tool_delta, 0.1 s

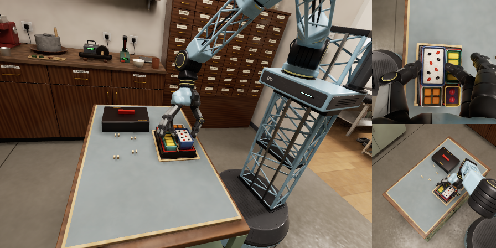R 56 409 658, 8 88 -46, -96 -6 -27, 53, tips 0 -41 176, 30 94 176, 0 36 178, -30 94 176. Camera 497, 8 49 87, 99 -16 0

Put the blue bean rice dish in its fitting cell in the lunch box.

R498498504494500497485t500511498i500501500m500485497r500500500
